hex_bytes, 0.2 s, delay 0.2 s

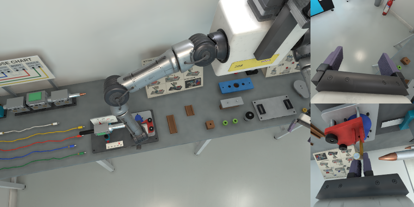R -109 1220 426, -11 80 59, -98 0 -18, 9. L 741 1091 326, -44 56 -70, -82 6 57, 94. Base. Camera 1411, -1 91 42, 100 1 0

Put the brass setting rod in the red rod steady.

81D7FE82D8038037ECFDA800800800800800800000800800800
